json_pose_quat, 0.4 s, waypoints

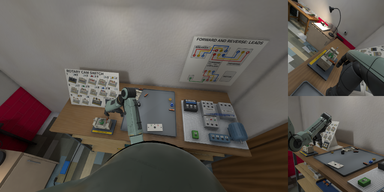R 462 306 76, 0 0 -100, -16 99 0, 55, tips 19 5 149, 19 106 150, 8 53 89, -13 48 79. Base. Camera 103 16 833, 60 13 -79, 21 -98 0
{"arm": {"position": [0.462, 0.306, 0.076], "rotation": [0.001, 0.083, -0.997, 0.000], "gripper": 0.055, "thumb": [0.019, 0.005, 0.149], "index": [0.019, 0.106, 0.150], "middle": [0.008, 0.053, 0.089], "ring": [-0.013, 0.048, 0.079]}, "base": [0.000, 0.000, 0.000]}

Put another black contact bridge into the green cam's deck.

{"arm": {"position": [0.434, 0.302, 0.079], "rotation": [0.001, 0.078, -0.997, 0.000], "thumb": [0.020, 0.005, 0.148], "middle": [0.008, 0.052, 0.089], "ring": [-0.013, 0.049, 0.079]}}
